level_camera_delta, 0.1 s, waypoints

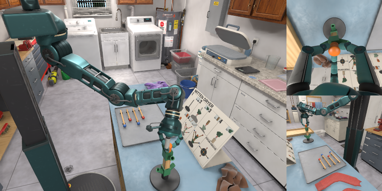R 117 593 545, 0 100 0, 31 0 95, 29, tips 0 -22 152, 20 11 152, -20 12 152. Base. Camera 834, 0 52 85, 100 -1 0

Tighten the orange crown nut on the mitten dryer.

R500500500500517500486t500512495i487492494m515490492 B500500499
